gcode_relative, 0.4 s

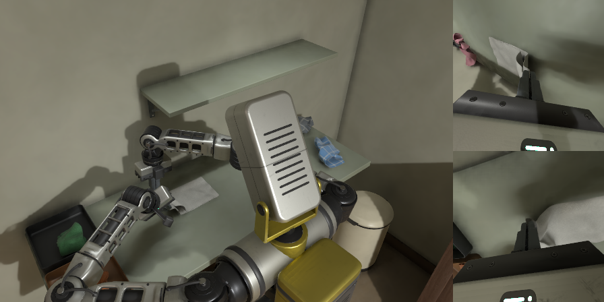R 558 58 58, 0 8 -100, -5 -100 -8, 2. L 460 74 62, 31 -57 -76, 26 82 -50, 2. Base. Camera -303 468 917, 61 -52 -60, -65 -76 0

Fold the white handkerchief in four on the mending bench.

T1 G91 G1 X-0.7 Y-33.2 Z14.3 A12.2 B-0.4 C-0.1 S4.8
T2 G91 G1 X-1.7 Y-40.8 Z24.5 A10.8 B1.3 C4.6 S0.0
